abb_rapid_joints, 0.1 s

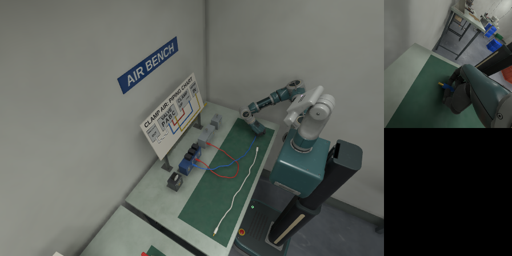R joints 82 76 -111 113 -85 97 44, 281 -364 3, -1 -16 -99, -100 7 0, 0, tips 18 35 105, 19 56 107, 7 43 65, -10 40 58, -21 41 53. Torso joints 679. Base. Camera 124 609 1081, 41 -54 -74, -84 -54 -7
MoveAbsJ [81.9,76.5,-111.3,112.9,-84.8,97.2,44.0], vmax, fine, tool0;
g_MoveTo 0.0;
Set_thumb [17.8,35.4,105.4];
Set_index [18.7,56.2,107.4];
Set_middle [6.8,43.3,65.5];
Set_ring [-9.8,40.4,58.0];
Set_little [-21.3,40.6,52.5];
Set_torso [679.2];
Set_base [0.0,0.0,0.0];

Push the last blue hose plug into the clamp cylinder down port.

MoveAbsJ [84.2,73.4,-109.2,113.7,-83.4,101.5,43.9], vmax, fine, tool0;
g_MoveTo 0.4;
Set_thumb [20.5,53.8,94.3];
Set_index [22.7,38.1,95.7];
Set_middle [6.8,43.7,64.4];
Set_ring [-9.8,41.3,56.9];
Set_little [-21.2,41.1,51.5];
